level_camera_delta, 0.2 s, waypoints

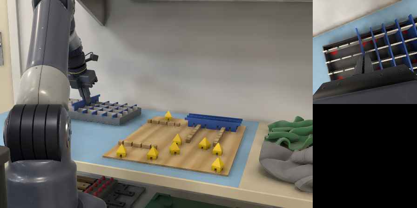R -253 314 1358, 16 91 38, 92 0 -39, 3. Base. Camera 1171, 0 23 97, 100 -2 0

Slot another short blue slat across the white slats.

R501504500500500500497 B500500500
